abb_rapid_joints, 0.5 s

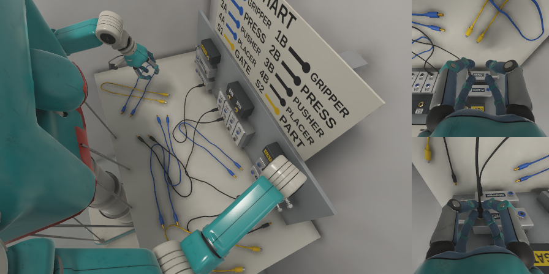R joints 26 19 -10 87 20 -97 -26, 509 -293 152, 21 -1 -98, 73 67 15, 16, tips 0 -15 122, 13 0 122, 0 15 122, -14 0 122. L joints -9 26 -18 132 11 -91 -17, 333 279 161, 43 -1 -90, -64 70 -31, 31, tips 0 22 123, 22 0 123, 0 -22 123, -22 0 123. Torso joints 681. Base. Camera 237 -331 764, 26 40 -88, 91 -40 9
T_ROB_R: MoveAbsJ [26.0,18.5,-10.1,87.4,19.9,-97.3,-25.7], vmax, fine, tool0;
T_ROB_R: g_MoveTo 16.0;
T_ROB_R: Set_thumb [0.0,-14.6,121.8];
T_ROB_R: Set_index [12.8,0.0,121.6];
T_ROB_R: Set_middle [0.0,14.7,122.2];
T_ROB_R: Set_ring [-14.3,0.0,122.5];
T_ROB_L: MoveAbsJ [-8.7,25.8,-18.1,132.5,11.2,-90.9,-17.0], vmax, fine, tool0;
T_ROB_L: g_MoveTo 30.7;
T_ROB_L: Set_thumb [0.0,22.1,123.0];
T_ROB_L: Set_index [22.3,0.0,123.1];
T_ROB_L: Set_middle [0.0,-22.0,122.9];
T_ROB_L: Set_ring [-22.0,0.0,123.5];
Set_torso [680.9];
Set_base [0.0,0.0,0.0];

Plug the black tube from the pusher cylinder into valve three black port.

T_ROB_R: MoveAbsJ [25.6,21.3,-7.4,94.2,22.9,-104.2,-25.9], vmax, fine, tool0;
T_ROB_R: g_MoveTo 30.3;
T_ROB_R: Set_thumb [0.0,-21.7,123.4];
T_ROB_R: Set_index [21.8,0.0,123.1];
T_ROB_R: Set_middle [0.0,21.7,123.5];
T_ROB_R: Set_ring [-22.2,0.0,123.2];
T_ROB_L: MoveAbsJ [-8.7,25.8,-18.1,132.5,11.2,-91.0,-17.0], vmax, fine, tool0;
T_ROB_L: g_MoveTo 31.2;
T_ROB_L: Set_thumb [0.0,22.7,123.0];
T_ROB_L: Set_index [22.4,0.0,123.2];
T_ROB_L: Set_middle [0.0,-22.0,123.3];
T_ROB_L: Set_ring [-21.9,0.0,123.5];
Set_base [0.1,0.0,0.0];
